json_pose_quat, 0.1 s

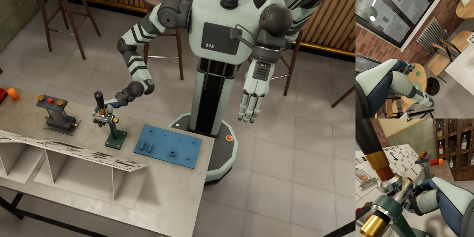R 461 -405 108, 91 -3 -42, -4 -100 0, 24, tips 13 21 104, 20 58 106, 5 58 105, -8 34 55. L 552 112 551, 0 0 -100, -100 0 0, 81, tips 13 10 103, 18 -89 104, 3 -89 105, -11 -90 102. Base. Camera 1042 43 1126, -56 -12 -82, -27 96 4
{"right": {"position": [0.461, -0.405, 0.108], "rotation": [0.009, 0.842, -0.017, 0.539], "gripper": 0.024, "thumb": [0.013, 0.021, 0.104], "index": [0.020, 0.058, 0.106], "middle": [0.005, 0.058, 0.105], "ring": [-0.008, 0.034, 0.055]}, "left": {"position": [0.552, 0.112, 0.551], "rotation": [0.000, 0.707, -0.707, -0.002], "gripper": 0.081, "thumb": [0.013, 0.010, 0.103], "index": [0.018, -0.089, 0.104], "middle": [0.003, -0.089, 0.105], "ring": [-0.011, -0.090, 0.102]}, "base": [0.000, 0.000, 0.000]}

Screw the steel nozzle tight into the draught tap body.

{"right": {"position": [0.459, -0.407, 0.107], "rotation": [0.023, 0.841, -0.028, 0.540], "thumb": [0.013, 0.022, 0.104]}, "left": {"position": [0.551, 0.113, 0.552]}}
